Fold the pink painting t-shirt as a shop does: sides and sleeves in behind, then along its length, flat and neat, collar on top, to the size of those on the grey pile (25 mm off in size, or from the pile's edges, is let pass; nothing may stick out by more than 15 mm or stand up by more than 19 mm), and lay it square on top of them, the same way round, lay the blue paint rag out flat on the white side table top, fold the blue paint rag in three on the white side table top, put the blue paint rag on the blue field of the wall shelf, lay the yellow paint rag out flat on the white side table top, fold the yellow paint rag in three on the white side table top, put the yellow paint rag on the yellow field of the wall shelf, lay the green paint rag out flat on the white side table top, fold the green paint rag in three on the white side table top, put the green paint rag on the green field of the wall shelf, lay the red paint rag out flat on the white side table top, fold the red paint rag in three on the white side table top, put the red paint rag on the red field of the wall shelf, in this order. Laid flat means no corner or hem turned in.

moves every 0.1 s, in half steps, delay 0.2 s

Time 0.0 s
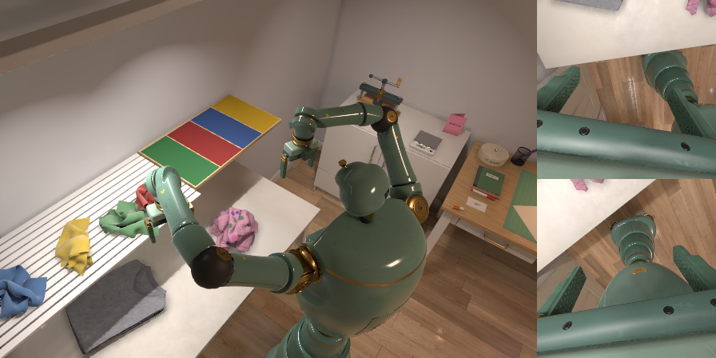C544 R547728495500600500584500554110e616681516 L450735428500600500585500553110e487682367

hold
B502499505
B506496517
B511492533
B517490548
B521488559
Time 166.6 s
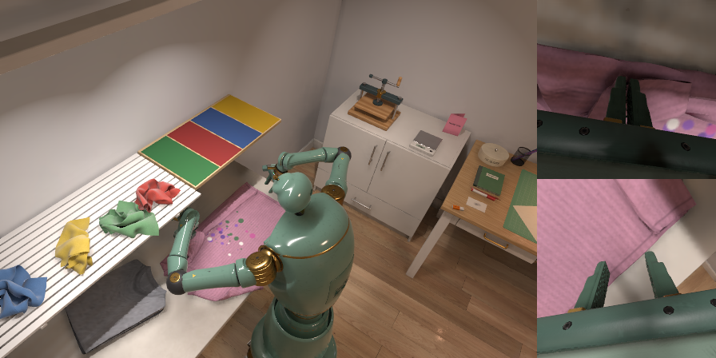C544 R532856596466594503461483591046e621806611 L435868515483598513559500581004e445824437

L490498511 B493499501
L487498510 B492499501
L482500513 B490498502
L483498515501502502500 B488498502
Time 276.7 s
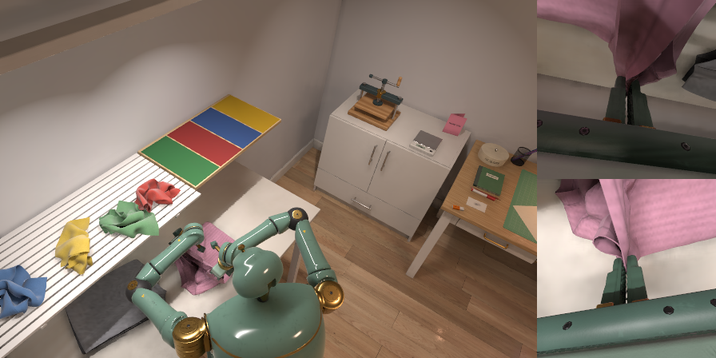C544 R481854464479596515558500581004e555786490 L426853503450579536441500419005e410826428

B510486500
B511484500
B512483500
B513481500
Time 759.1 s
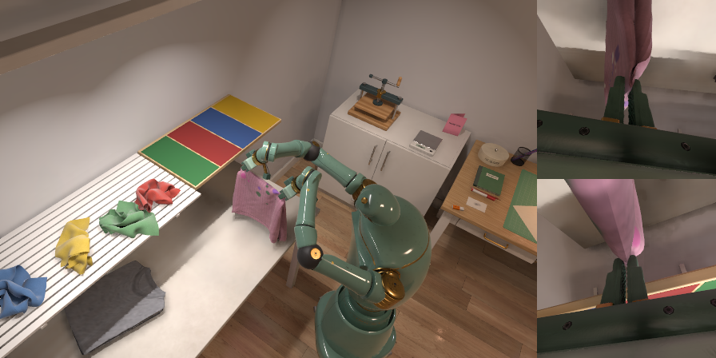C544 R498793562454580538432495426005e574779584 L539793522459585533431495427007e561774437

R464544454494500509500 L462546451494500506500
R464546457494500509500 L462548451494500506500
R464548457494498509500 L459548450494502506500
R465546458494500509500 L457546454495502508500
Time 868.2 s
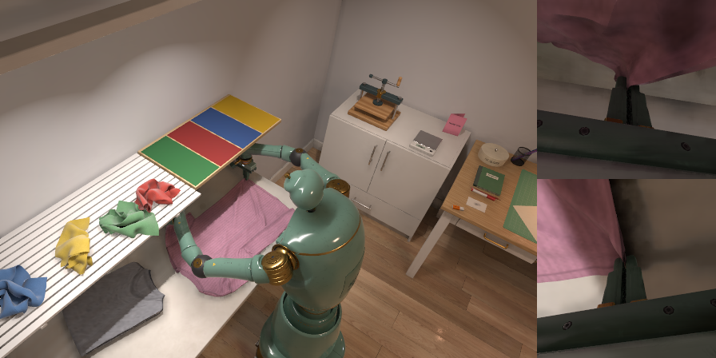C544 R502876631505600496422507562002e567811609 L408872552463574556420504441003e465830459

R486498508513500518500
R483498511515500521500
R482498513517500523500
R482498513518500522500
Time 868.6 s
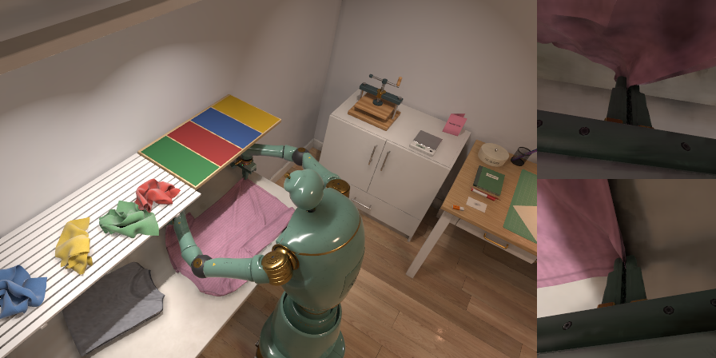C544 R500876632497600502422496562002e570811611 L408872552463574556419504441003e465830459

R483498511517500520500
R492498505511500514500
R498498501
hold
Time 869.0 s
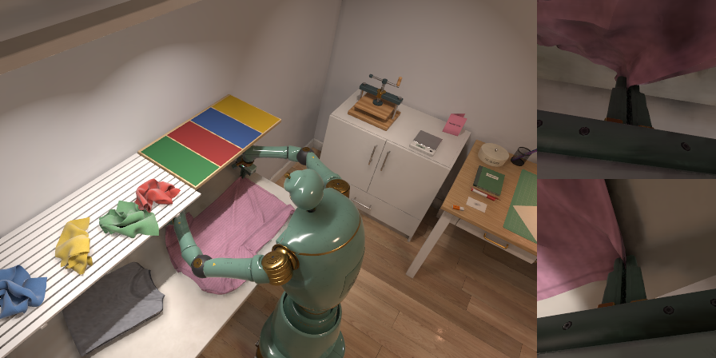C544 R496876635482597515424476560002e577813614 L408872552463574556419504441003e465830459

hold
hold
R502494496 L508490495495502503500
R506490494501500502500 L520482490490504506500
R511484491502500503500 L532470483485504510500
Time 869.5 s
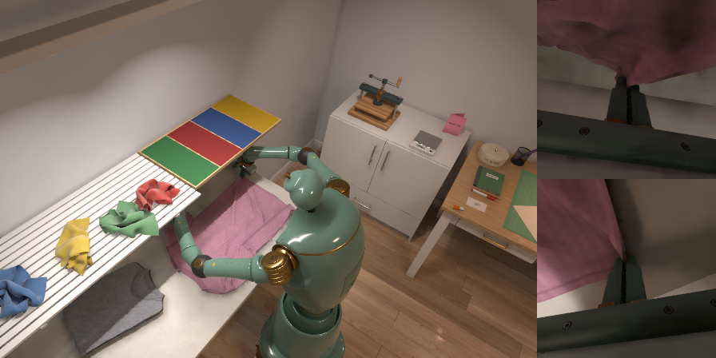C544 R496876635481597515424476560002e577813614 L408872552463574556420504441003e465830459

R514482489502500503500 L540462477480506513500
R516480488 L545460474478508514500
R518482487 L548466470477510512500
R519486486499500498500 L551474468478512507500
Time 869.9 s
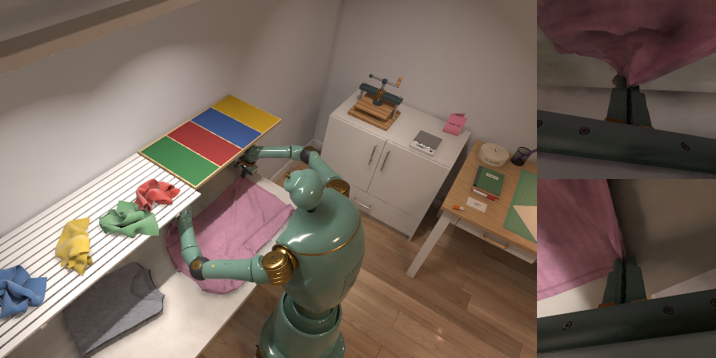C544 R498872633479596516424474560002e582811616 L416865549459577548417490445003e463827453

R521488485498498497500 L553478467482514502500
R524488485495498496500 L553482464484514501500
R523490483494498494500 L553484464482514502500e494476475
R520490483496498493500 L556482465482514502500
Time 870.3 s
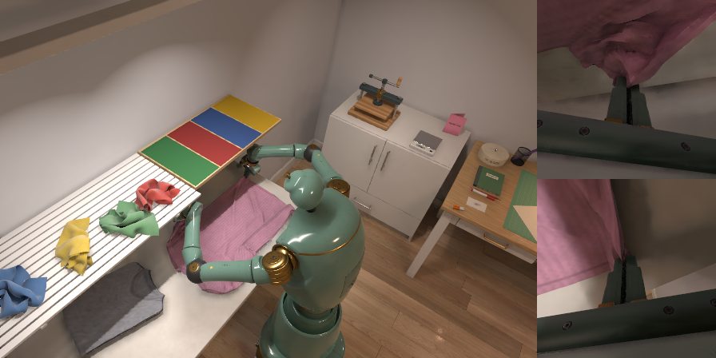C544 R503869630481597515424475560002e586809617 L427860542459581541413479455003e461824447

R520490483496500493500 L558482464482514502500
R522492482495500492500 L557490462480516498500
R523492483492498491500 L552494463481516496500
R524496482491498489500 L554498462480518491500
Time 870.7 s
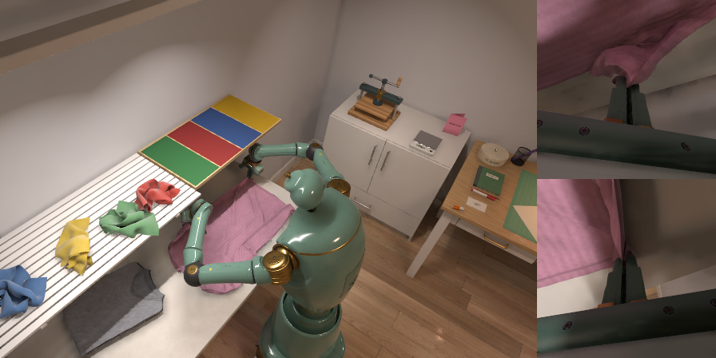C544 R507867626485598511422481560002e587807618 L439856534461585534410472467003e460819443

R526500481490498487500 L554502462477520486500
R527502483489496486500 L554506462474520485500
R525500484488496484500 L556508461475520487500
R524500482489498483500 L558506461477522486500
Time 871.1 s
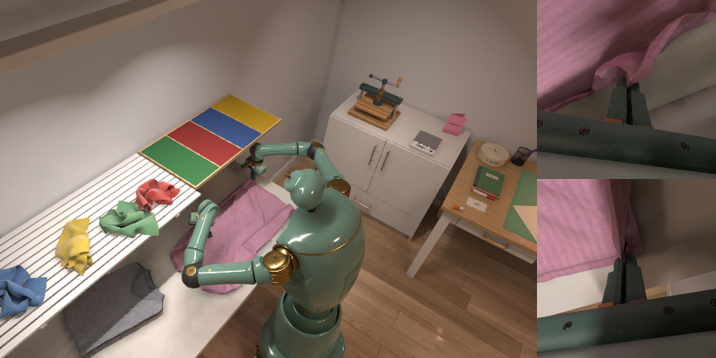C544 R512867623492600505420491560002e588806618 L449856527470591527405474482003e459816440

R524500482490498485500 L558508461476522484500
R526504481488498484500 L556512461477520482500
R526508481487500482500 L555516459480518479500
R526510481487500482500 L553522457481516477500
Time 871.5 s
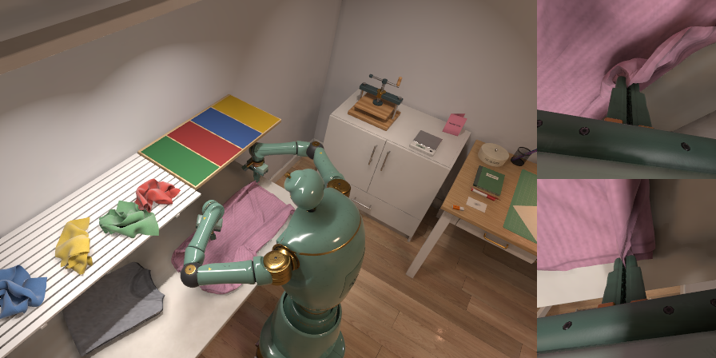C544 R517867619504600497419505558002e587805618 L461858518482597514402482501003e459813439

R524512482487500482500 L553524457481514474500
R525514484488500481500 L552526458481514474500
R525512484488500481500 L549526458482516476500
R520508487489500486500 L540522466486512481500
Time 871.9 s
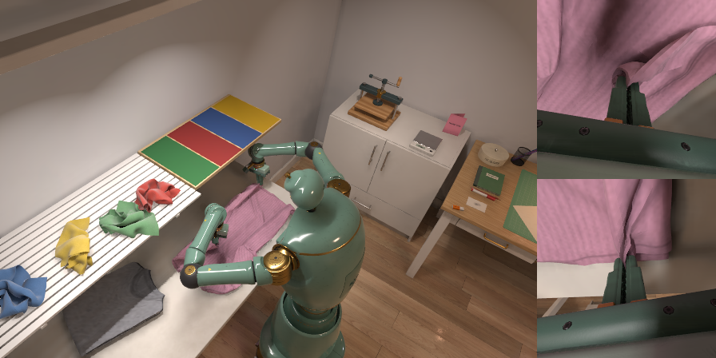C544 R523870615518597486421523556002e584806617 L474863508501600500401501516003e459814437

R514506492492500491500 L528516478490508485500
R507504496497500495500 L514508489495504492500
R503500498
L502498499
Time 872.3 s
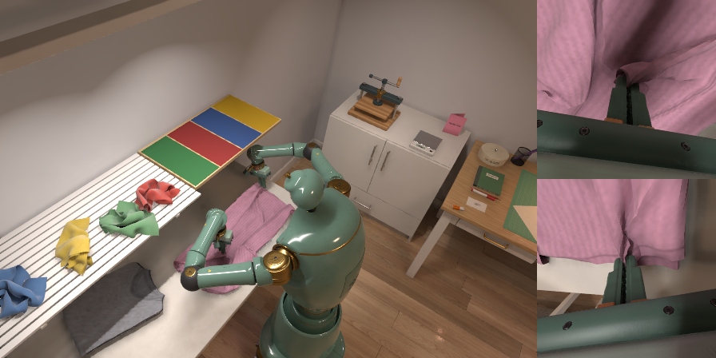C544 R527872613527594480423533555002e583807616 L481867503513599491404515523003e459815436

hold
hold
hold
R503500498499500498500 L503502498
R506502499 L507506496499500498500
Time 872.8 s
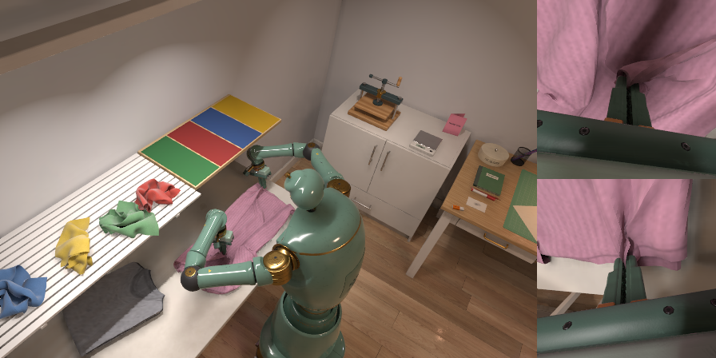C544 R527872612527594480423534555002e583807616 L481868502514598490404516523003e459815436

R510506496498498497500 L511510491498500497500
R511508495497498495500 L513512490497502495500
R512508493497500495500 L513512490
R512508493497500495500 L513512490498500497500
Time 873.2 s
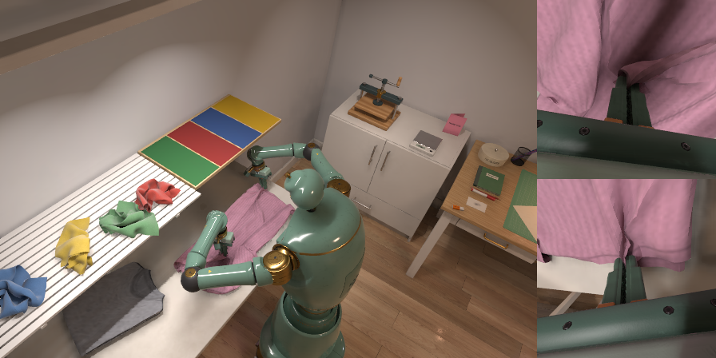C544 R529873612529593479424536554002e583807616 L483870501515598489404518523003e459816436

R513508494 L513512487497500495500
R511508495498500497500 L513512487
R510504496498500497500 L511510491498500497500
R508502495498500497517 L507508496499500498517
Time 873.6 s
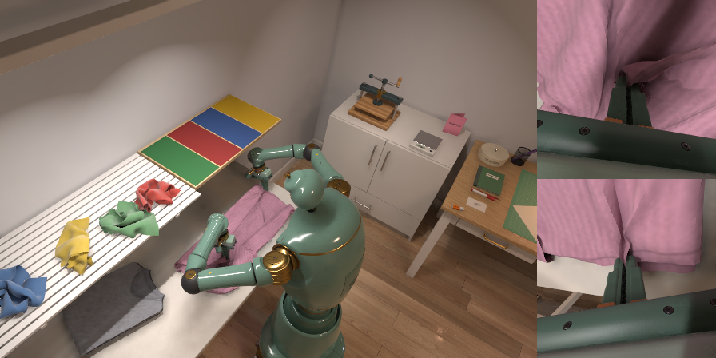C544 R531876611532592477425540553002e583808616 L486873498519597487405521523003e460818435

R508500495 L507504496
R507498493500500500519 L508498495500500500527
R511496491 L513494494
R514494492500500500503 L516488495499500498503
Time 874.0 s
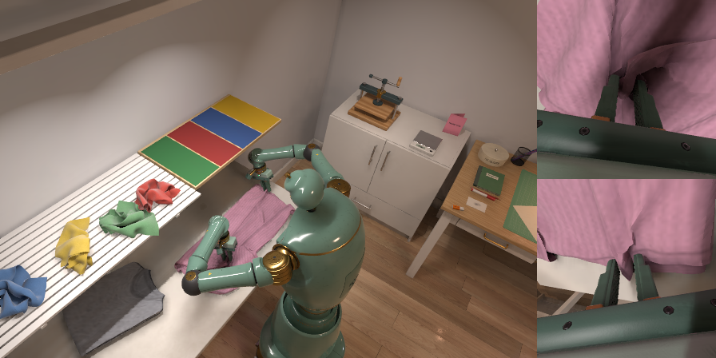C544 R533875610534591476425541552031e584808617 L487874497519597486405522523032e460819434

R514472492 L514470496
R511452491500498500510 L512452497501498502510
R511452488505492508500 L511450495505492508500
R514462484510486520500 L510456496508484514500
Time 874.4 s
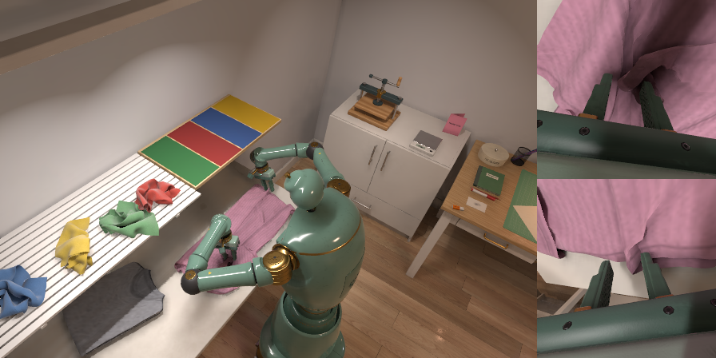C544 R535871608533591477425541552046e587806618 L490869497520597486405522523046e460817434

R516466481512484523500 L511458498511480517500
R517466478512484523500e552482508 L511460498510480520500
R515468479510484524500 L510460496509482518500
R515468479510482524500 L508462497508482516500
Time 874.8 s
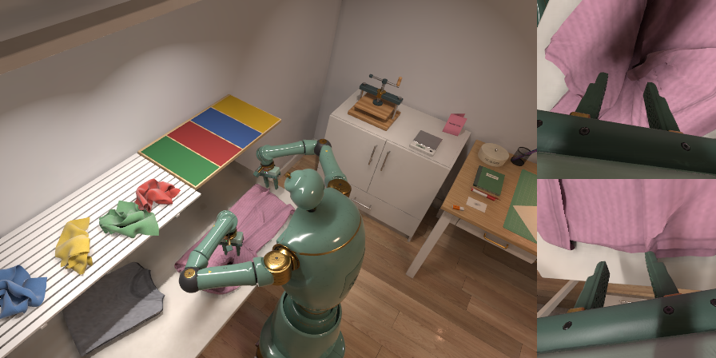C544 R538863605522597487416525547046e596802619 L492859496510599495401510512046e459810432

R515466479512482523500 L506476499506488510500
R516468481512484523500
R510480489507492515500
R502492496
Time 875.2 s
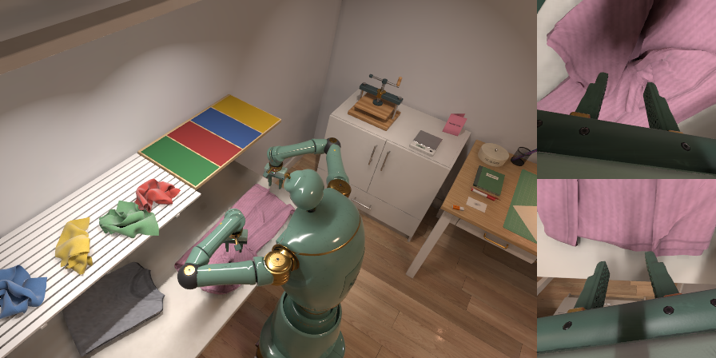C544 R541856600504600498407505536046e607799620 L493853496500600501400500502046e458803432

hold
hold
hold
hold
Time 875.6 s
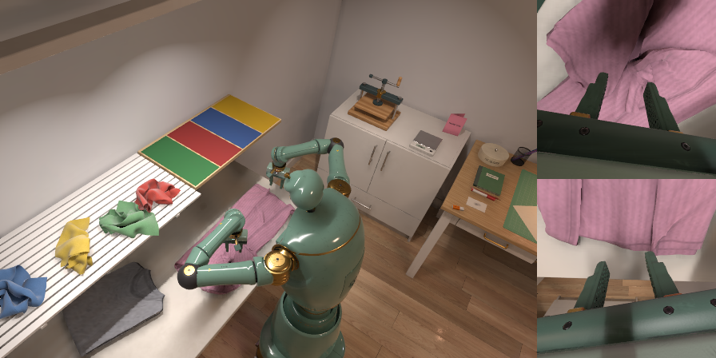C544 R542854599500600500406500535046e611799620 L493853496500600501400500502046e458804432

R500500500
hold
R500500500
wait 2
B499500500
B492498500
B478495499
B463492498
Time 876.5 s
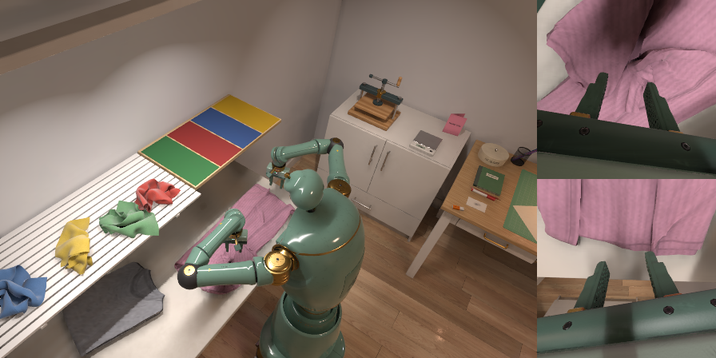C544 R542854599500600500406500535046e612799619 L494853495500600501400500502046e459804431

B453490498
B448488499
B451489499
B458491498
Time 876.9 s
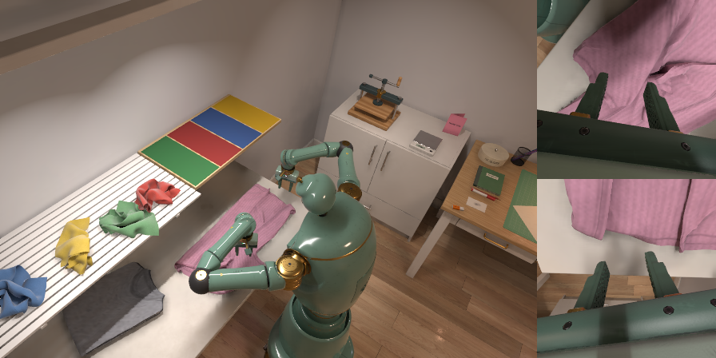C544 R556854594500600500406500535046e625799614 L507853490500600501400500502046e472804426

B469493498
B484496500
L497502502
hold
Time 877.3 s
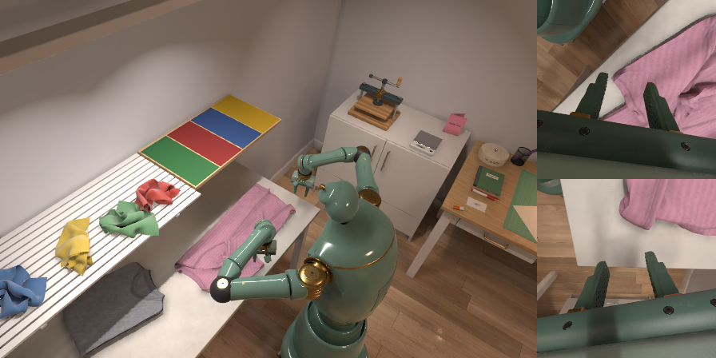C544 R574854587500600500407500535046e643799607 L525853483500600501400500503046e489804420

hold
hold
R497502499 L489502502500502500503
R490504499500502500500 L471506506500504500493
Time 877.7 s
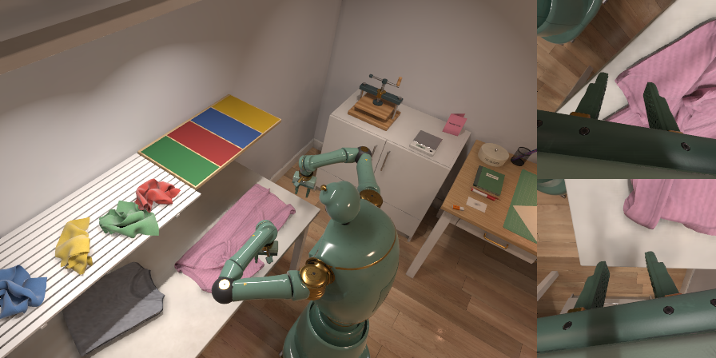C544 R575854586500600500406500535046e644799606 L526853483500600501400500503046e490804420

R487504498 L452510511500504500500
R490504499500502500500 L441512515500506500485
R490504499500502500500 L435514517499508498500
R489502497500502500500 L433516518499508498495
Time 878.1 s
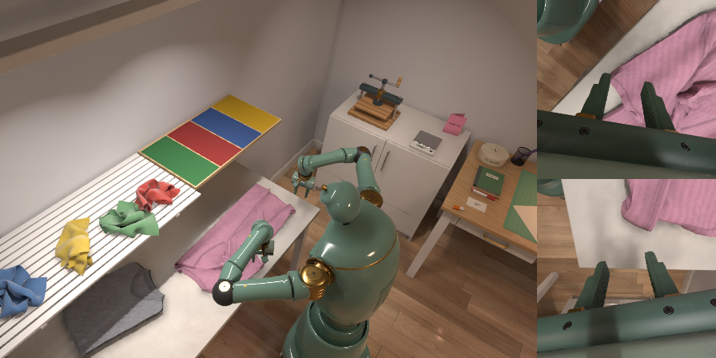C544 R573855586500600500407500536046e642800606 L518855485500600500400500506034e490806417

R489502497500502500500 L431516517500506500500
R490502499500502500500 L431514517501506502495
R490502499500502500500 L433514521503508501500
R490504499501502502503 L434516522502508499495
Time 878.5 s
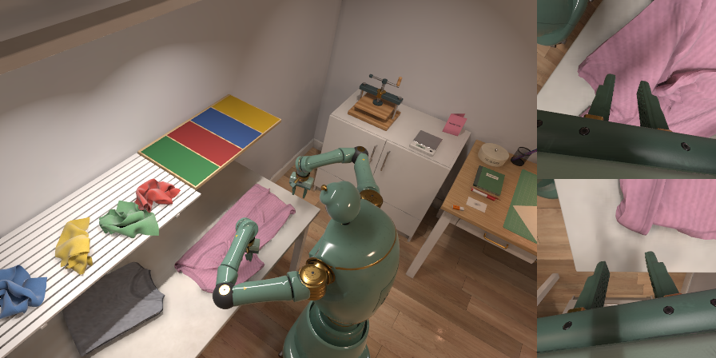C544 R571856586500600500407500538046e640800607 L505858488502600499401502510029e491809417

R489504502501504502500 L436516519500508500500
R489502502500504500496 L437514516500508500495
R490502499 L437514516500508500500
R489504497 L437514516501506502495
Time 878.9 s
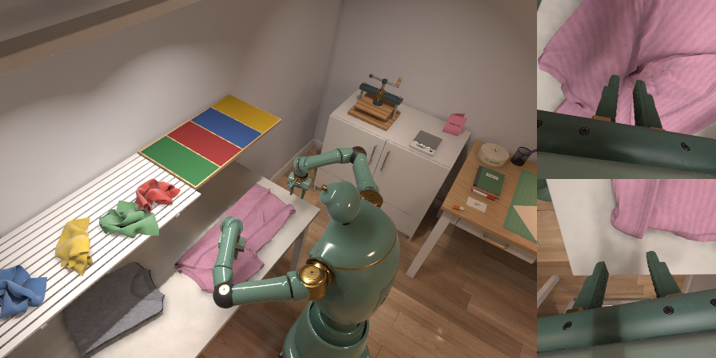C544 R568857586500600500408500540047e637800607 L489862493503600499402503517014e491814422

R490504499500502500500 L441518515501506502500
R490502499 L447524514501508502500
R490502499501502502500 L459536514
R488504500501502502500 L471542511501502502500
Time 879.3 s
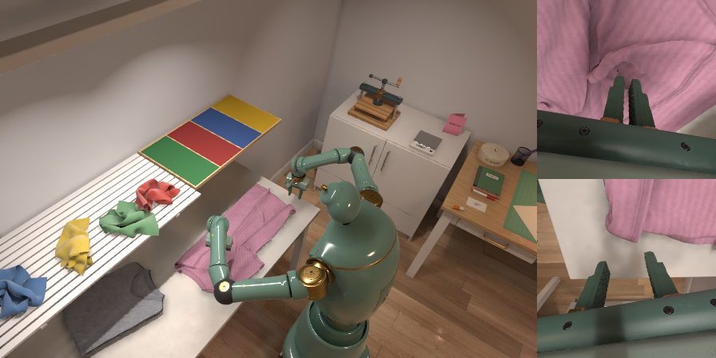C544 R565858586501600500409501541045e634800607 L475866496504600499403504522008e491817427

R488504500500502500500 L485540507
R489502497500502500500 L496532505501500502514
R493500497 L506516501
L512504497500500500526
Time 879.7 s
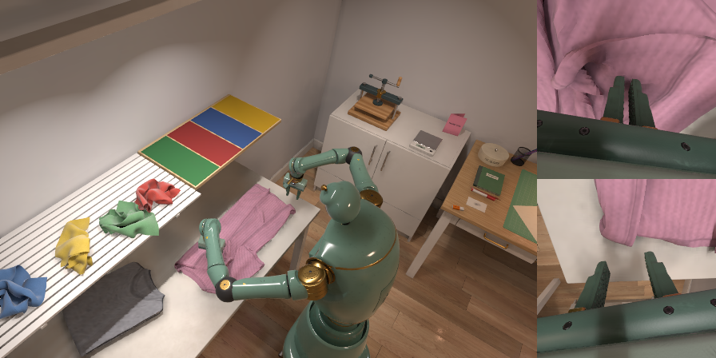C544 R563859586500600500409500542045e632801606 L470874498504600499403504524008e492821430

L516498495
L517498497500500500514
L517500497
L518500496500500500514
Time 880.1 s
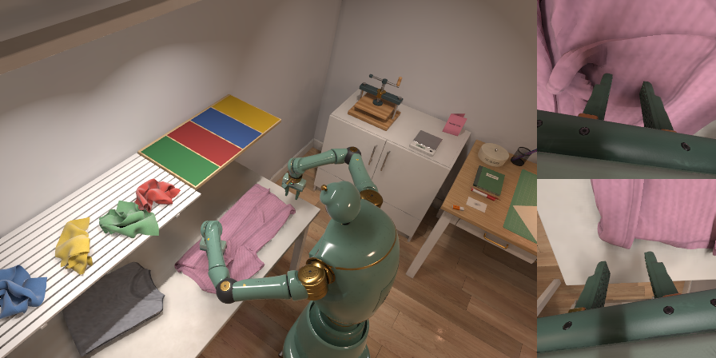C544 R562859586500600500410500543045e631801606 L472876498503600499403504524036e492822429

L517498497
L516498495500500500513
L516498495
L515498498500500500514
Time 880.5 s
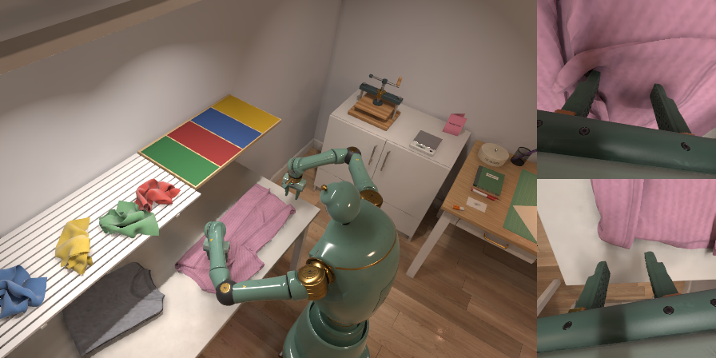C544 R562859586500600500410500543045e631801606 L475876497503600499403503524064e492823427

L515498498
L517498497500500500514
L518498496
L516496495
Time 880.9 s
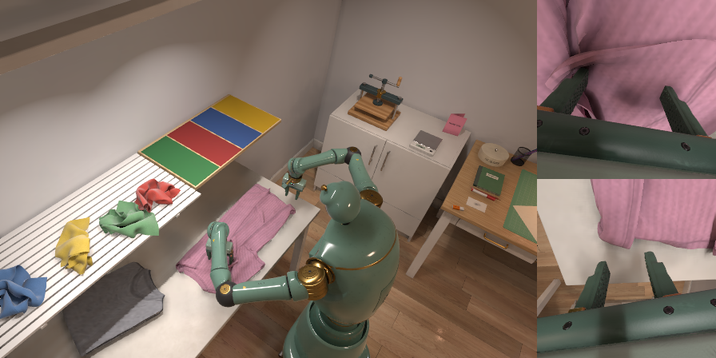C544 R562859586500600500410500543045e631801606 L479876496503600499403503524103e492822426

L511484495
L510468496500500500490
L517452497500500500479
L527440495499500498461
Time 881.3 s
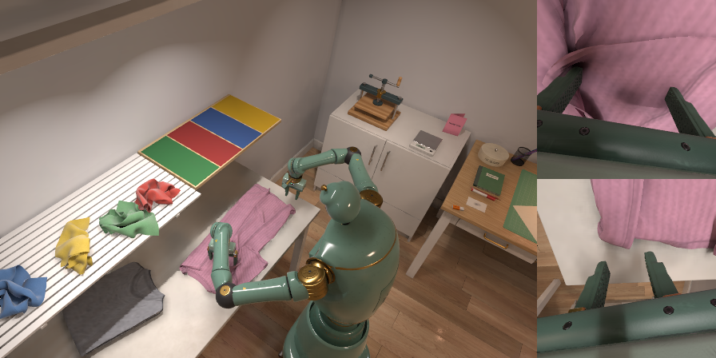C544 R562859586500600500410500543045e631801606 L481875496503600499403503524104e492822424

L541440491
L549452488
L535472492
hold
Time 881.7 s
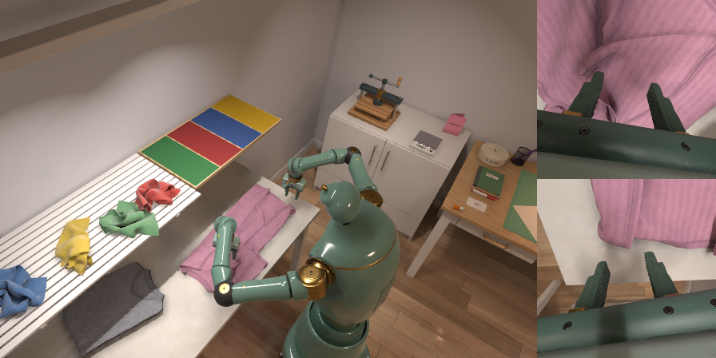C544 R562859586500600500410500543045e631801606 L489862494503600499403503524055e491813422

R500500500
hold
hold
hold
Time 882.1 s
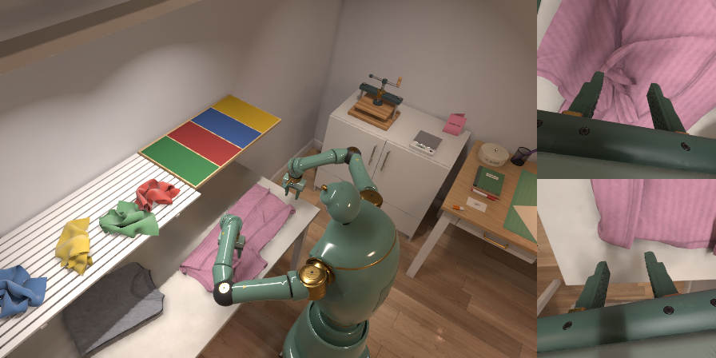C544 R562859586500600500410500543045e631801606 L492860494503600499403503524055e490813422

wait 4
B501500500
B504500500
B509500500
B514500500
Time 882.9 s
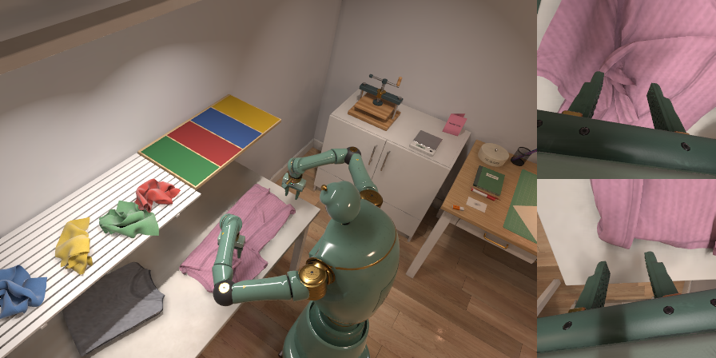C544 R562859586500600500410500543045e631801606 L491859494503600499403503524055e490813422

B517500500
B518500499
B518500499
B517500500
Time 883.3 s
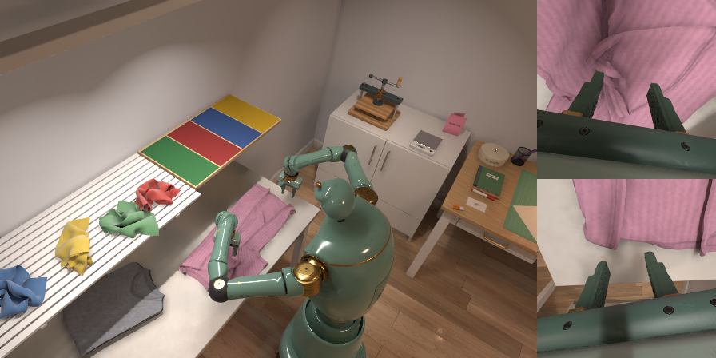C544 R556859591500600500410500543045e625801611 L485860498503600499403504524055e484813426

B514500500
B510500500
B505500500
hold
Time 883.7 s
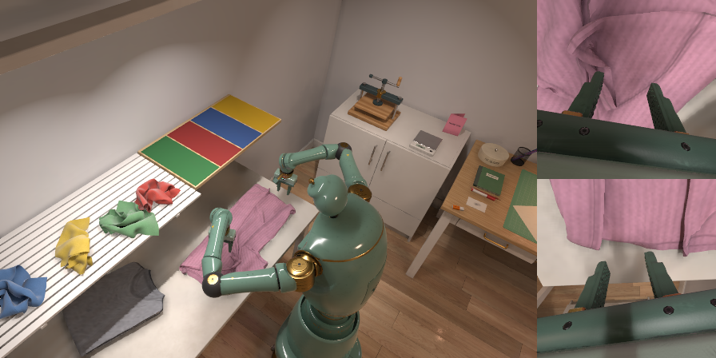C544 R551859594500600500410500543045e620801614 L480860502504600499403504524055e479813430

hold
hold
hold
L503498498500494500500
L505498497500484500503
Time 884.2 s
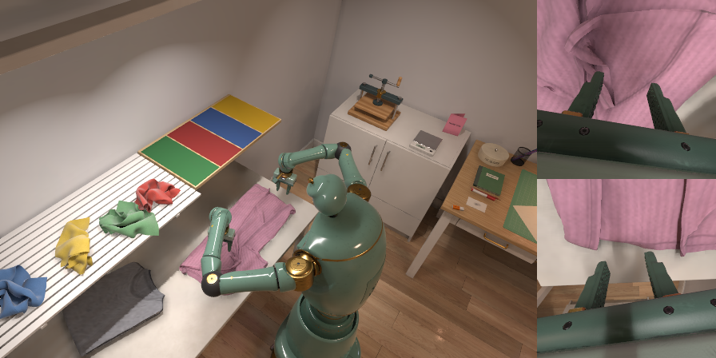C544 R551859594500600500410500543045e620801615 L480860502503600499403504524055e479813430

L506498494500474500500
L507498496500468500494
L510498496498464501500
L510498496498464501495
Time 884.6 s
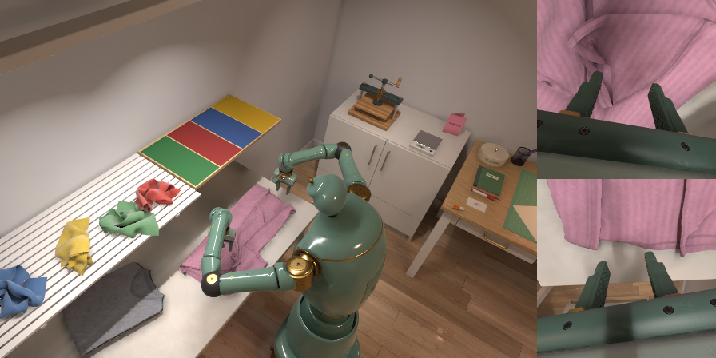C544 R551859594500600500410500543045e620801614 L481859501504600499401504513058e479812429

L508498495501464502500
L508498495501464502500
L508498495498464501500
L508498495500464500500
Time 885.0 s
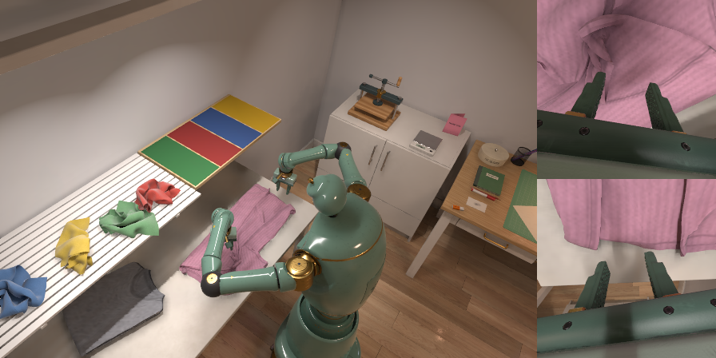C544 R551859594500600500410500543045e620801614 L483859501503600500402503482051e479809428

L508498495500464500503
L508498495500464500500
L510498496498464501496
L508498495498464501493
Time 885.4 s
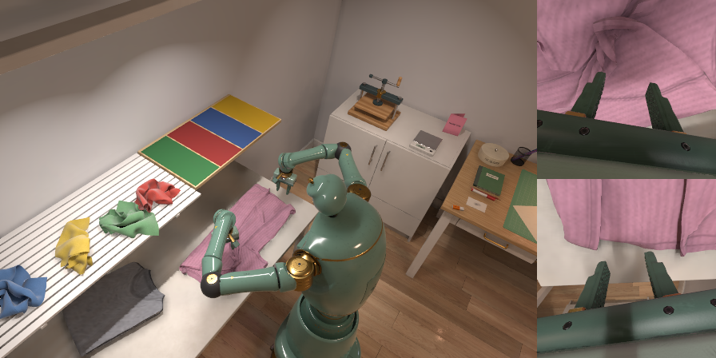C544 R551859594500600500410500543045e620801614 L484859499502600500410502456054e479808427

L508498495500464500500
L508498495500464500500
L507498496500464500500
L508498495498464501500
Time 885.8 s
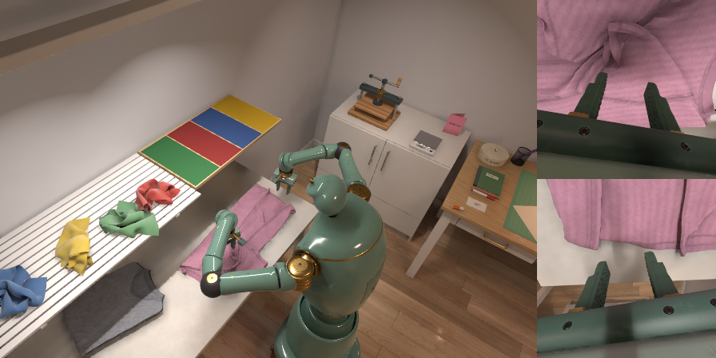C544 R551859594500600500410500543045e620801614 L486859499502600500426502433047e479806426

L508498495498464501500
L507496496501464502503
L508498495501464502500
L510498494498464501494
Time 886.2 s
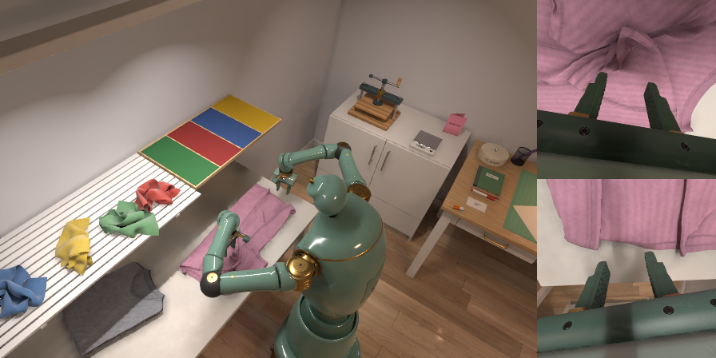C544 R551859594500600500410500543045e620801614 L487859498501600500445501417047e479804425

L508498495498464501500
L507498496500466500497
L508498495500466500500
L508500495500464500500
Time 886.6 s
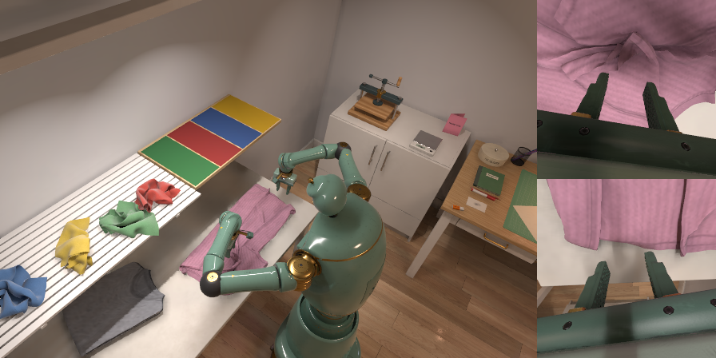C544 R551859594500600500410500543045e620801614 L489858497500600500470500405044e479802425

L507500496500464500500
L507500496500464500500
L507502496500464500500
L507502496500464500497
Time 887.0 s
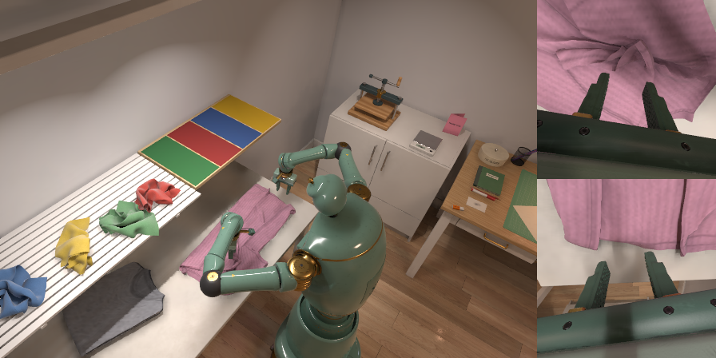C544 R551859594500600500410500543045e620801614 L490858496500600500497500400043e479801424

L507500496500464500500
L508500495500464500500
L508500495500464500500
L508500497500464500500
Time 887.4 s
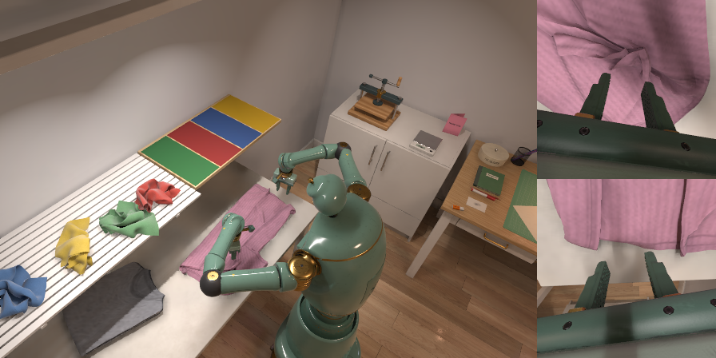C544 R551859594500600500410500543045e620801614 L492859495500600500524500403040e479799424

L508502497500464500500
L508502497500464500500
L507500496500464500503
L507500496499464498496
